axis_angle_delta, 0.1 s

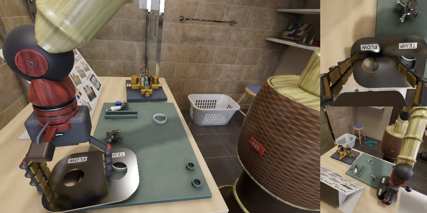R 740 40 26, 0 0 -100, -100 -1 0, 120. Camera 631 310 372, -23 -83 -51, -97 22 8

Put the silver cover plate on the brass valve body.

position: -0.1 0.0 0.6; gripper: 11.2
